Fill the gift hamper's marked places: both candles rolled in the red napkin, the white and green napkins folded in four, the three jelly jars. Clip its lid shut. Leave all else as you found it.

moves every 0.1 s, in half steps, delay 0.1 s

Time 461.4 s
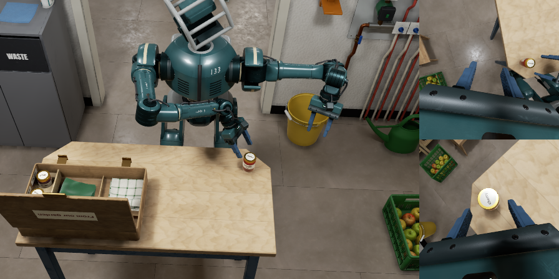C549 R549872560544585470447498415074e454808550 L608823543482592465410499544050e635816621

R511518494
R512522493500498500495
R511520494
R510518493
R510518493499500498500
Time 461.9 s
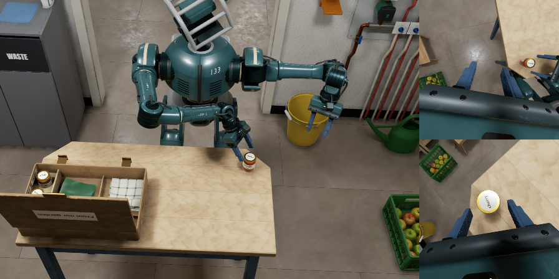C549 R552876559544585470447498415072e456811550 L608823543482592465410499544050e635816621

R510518493
R510520493
R511520492500498500503
R511518492500498500503
R507510496502500499495
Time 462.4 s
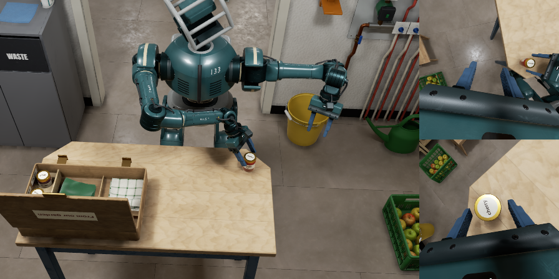C549 R555881557545584470448498415075e458815551 L608823543482592465410499544050e635816621

hold
R500500500
hold
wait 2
R500500500498500501460
R500500500498500501460
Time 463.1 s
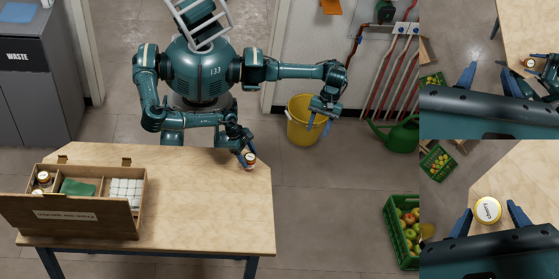C549 R555883556545584471448499415070e459816551 L608823543482592465410499544050e635816621

R500500500500500500460
R500500500500500500460
R499500498500500500460
R499500498500500500490
R500500500500500500490
R500500500500500500490
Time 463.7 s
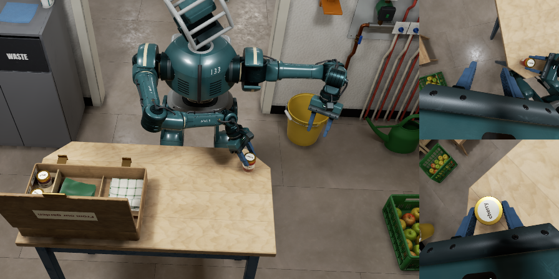C549 R555883556545584470448498415051e459816551 L608823543482592465410499544050e635816621

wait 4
R499480498e496480500
R496462497
R497452499
R497452499502502499500
R482452496502506499500
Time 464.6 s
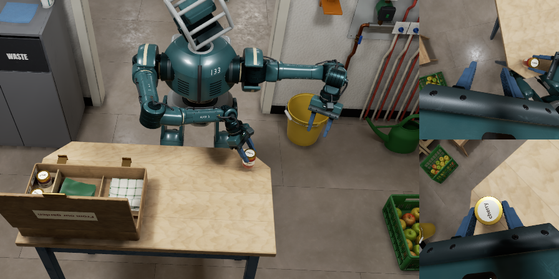C549 R555875556545584470448498415051e458811551 L608823543482592465410499544050e635816620

R466450491500510500500
R459448488499512498500
R458450486500514500500
R458450489500514500500e463462504
R457452491500512500500
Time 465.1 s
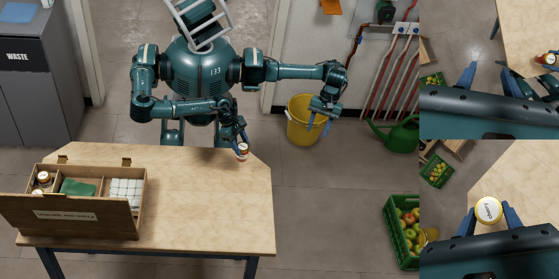C549 R545861553542584466439499421051e449804551 L608823543482592465410499544050e635816620

R446470483498516501500
R434488474500522500500
R428496470500524500500
R427496473500524500500
R425496474500524500500e440490511
